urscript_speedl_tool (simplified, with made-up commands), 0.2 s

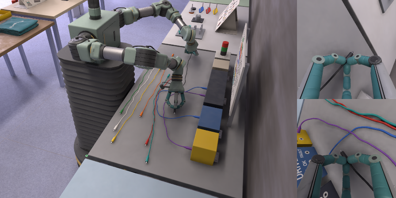R 151 866 1004, -5 81 -59, 8 59 80, 5, tips 0 -9 130, 10 5 132, -10 4 132. L 340 865 1648, 27 81 52, 37 -59 72, 5, tips 0 10 131, 10 -5 132, -10 -4 132. Base. Camera 896, 0 62 78, 100 -1 0

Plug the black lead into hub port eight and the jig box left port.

right: speedl(in_tool([-0.016, -0.036, -0.142, 0.00, -0.40, -0.52]), a=5)
right: rq_move(255)
right: set_thumb([0.000, 0.000, 0.000])
right: set_index([-0.006, -0.005, -0.005])
right: set_middle([0.010, -0.006, -0.005])
left: speedl(in_tool([-0.019, 0.038, -0.137, 0.01, -0.38, 0.52]), a=5)
left: rq_move(255)
left: set_thumb([0.000, -0.009, -0.003])
left: set_index([-0.006, 0.002, -0.005])
left: set_middle([0.004, 0.001, -0.005])
set_base([0.000, 0.000, 0.00])
